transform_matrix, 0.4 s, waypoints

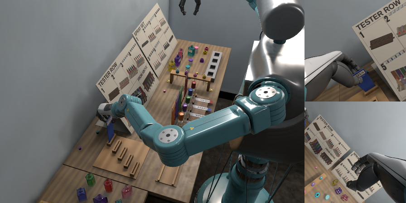R 465 -401 398, 0 0 -100, 98 18 0, 36, tips 14 22 125, 24 73 126, 6 72 126. L 631 202 150, 13 -21 -97, -99 -5 -12, 18, tips 15 -30 124, 24 -63 125, 6 -62 125. Base. Camera 148 934 1030, 27 -69 -67, -93 -36 0
right matrix: -0.178 0.984 0.001 0.465 0.984 0.178 0.001 -0.401 0.001 0.001 -1.000 0.398; gripper: 0.036; thumb: 0.014 0.022 0.125; index: 0.024 0.073 0.126; middle: 0.006 0.072 0.126
left matrix: 0.025 -0.991 0.131 0.631 -0.977 -0.053 -0.208 0.202 0.213 -0.123 -0.969 0.150; gripper: 0.018; thumb: 0.015 -0.030 0.124; index: 0.024 -0.063 0.125; middle: 0.006 -0.062 0.125
base: 0.000 0.000 0.000

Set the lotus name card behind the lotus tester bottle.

right matrix: -0.181 0.983 0.000 0.465 0.983 0.181 0.003 -0.401 0.003 0.001 -1.000 0.398; thumb: 0.015 0.022 0.125; index: 0.024 0.072 0.126
left matrix: 0.028 -0.990 0.135 0.632 -0.978 -0.055 -0.203 0.202 0.208 -0.127 -0.970 0.149; gripper: 0.012; thumb: 0.015 -0.035 0.124; index: 0.024 -0.060 0.125; middle: 0.006 -0.058 0.125
base: 0.000 0.001 0.000
